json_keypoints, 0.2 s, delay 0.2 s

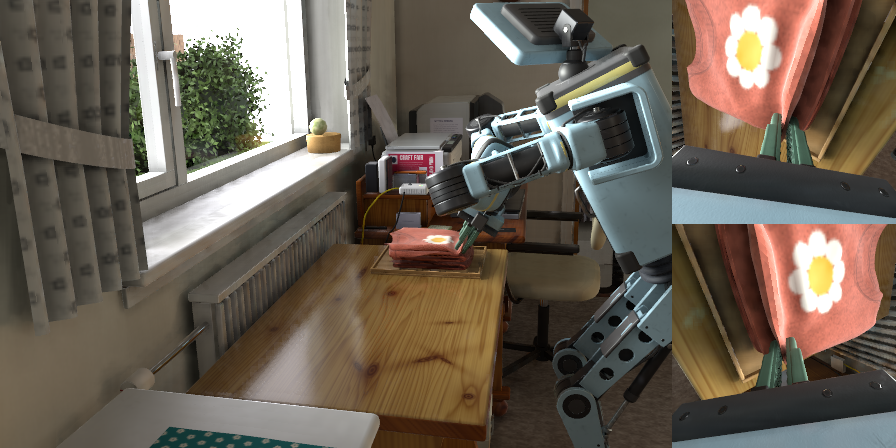R 385 -104 68, 50 4 -87, 86 3 50, 8. L 383 32 67, 51 0 -86, -86 -2 -51, 8. Base. Camera 211 1768 586, 28 -93 -25, -96 -27 -5
{"right": {"points": [325.2, -108.1, 171.4, 373.3, -104.4, 60.6, 397.3, -103.4, 74.5]}, "left": {"points": [321.6, 32.2, 170.5, 370.8, 31.4, 60.1, 395.3, 32.1, 74.7]}, "base": [0.0, 0.0, 0.000]}

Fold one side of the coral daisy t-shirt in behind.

{"right": {"points": [335.4, -108.7, 182.1, 380.2, -105.4, 70.1, 402.2, -104.4, 81.7]}, "left": {"points": [332.9, 32.8, 182.7, 377.3, 31.8, 70.5, 400.1, 32.4, 82.5]}, "base": [-0.1, 0.2, 0.000]}
